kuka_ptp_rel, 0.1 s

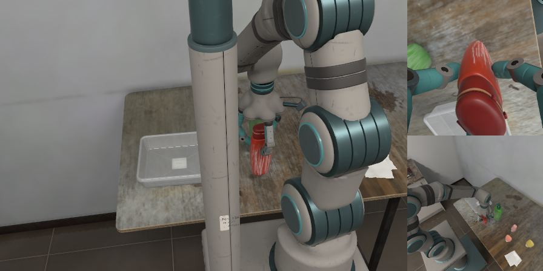R joints -12 -8 21 118 0 49 -116, 426 18 140, 0 0 -100, -62 79 0, 41, tips 0 -29 178, 29 18 178, -25 14 176. Camera -463 229 902, 78 -5 -62, -11 -99 -6

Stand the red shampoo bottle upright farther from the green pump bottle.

PTP_REL {A1 1.71, A2 -0.64, A3 -1.18, A4 -0.91, A5 0.00, A6 2.73, A7 -1.70}
GRIP(26.2)
